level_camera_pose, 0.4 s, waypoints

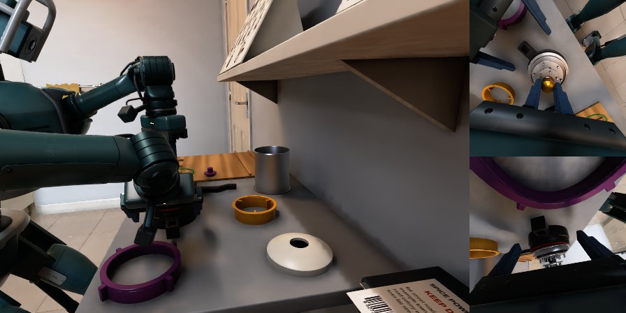R -146 236 496, -14 71 69, -98 0 -19, 110. L -157 169 575, 1 100 1, -71 0 70, 25. Base. Camera 286, -1 25 97, 100 4 0
R464559374486571569402500481110 L461542394501600501429500570025 B500500500

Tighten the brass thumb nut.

L461543393500600501404500528000
